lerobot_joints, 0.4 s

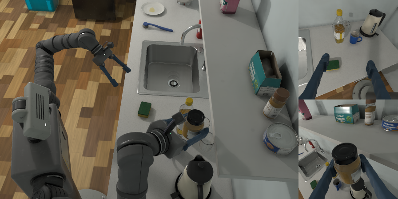R joints 121 46 -50 85 -131 112 -17, 546 -263 658, 82 38 -42, 42 -91 0, 55. L joints 108 91 -72 128 -87 80 -25, 422 297 328, 54 -54 -64, -71 -70 0, 100. Camera 276 -660 1338, 19 60 -78, 96 -26 3
{"right_j1.pos": 121.3, "right_j2.pos": 45.9, "right_j3.pos": -49.5, "right_j4.pos": 84.8, "right_j5.pos": -130.5, "right_j6.pos": 112.2, "right_j7.pos": -16.7, "right_grip.pos": 44, "left_j1.pos": 108.1, "left_j2.pos": 91.4, "left_j3.pos": -72.0, "left_j4.pos": 128.4, "left_j5.pos": -87.0, "left_j6.pos": 80.3, "left_j7.pos": -25.1, "left_grip.pos": 81}

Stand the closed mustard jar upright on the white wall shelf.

{"right_j1.pos": 132.6, "right_j2.pos": 41.0, "right_j3.pos": -56.2, "right_j4.pos": 63.1, "right_j5.pos": -133.0, "right_j6.pos": 114.5, "right_j7.pos": -29.6, "right_grip.pos": 36, "left_j1.pos": 108.1, "left_j2.pos": 91.4, "left_j3.pos": -72.1, "left_j4.pos": 128.4, "left_j5.pos": -87.0, "left_j6.pos": 80.2, "left_j7.pos": -25.2, "left_grip.pos": 81}
